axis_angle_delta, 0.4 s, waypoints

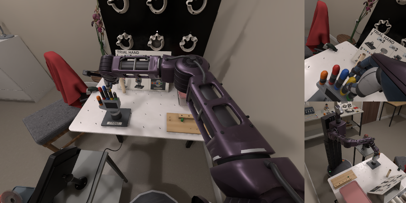R 612 85 248, 4 28 -96, 99 -12 0, 9, tips 14 28 104, 21 50 106, 4 50 105, -9 36 47, -18 35 43. Base. Head -14 46. Camera 129 -20 611, 68 -16 -72, -24 -97 0

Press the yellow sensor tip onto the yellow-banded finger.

position: 0.1 0.2 2.0; rotation: -0.05 0.26 0.97 1.0; gripper: 3.3; thumb: -0.1 -1.3 -0.1; index: -0.1 1.3 -0.1; middle: 0.0 1.1 0.0; ring: 0.0 0.0 0.3; little: 0.1 -0.2 0.4
base: 0.0 0.0 0.0
